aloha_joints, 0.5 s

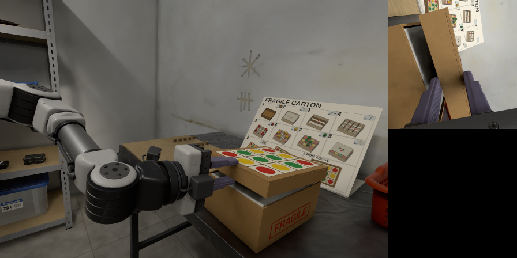R joints -14 76 102 92 13 -78 -11, 897 -300 135, 100 -4 -7, 7 0 100, 31. Torso joints 598. Base. Camera 615 -549 302, 58 78 -22, 81 -58 6
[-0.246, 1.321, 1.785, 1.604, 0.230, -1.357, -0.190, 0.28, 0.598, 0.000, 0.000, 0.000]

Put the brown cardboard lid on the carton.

[-0.244, 1.316, 1.789, 1.597, 0.238, -1.354, -0.195, 0.00, 0.598, 0.000, 0.000, 0.000]
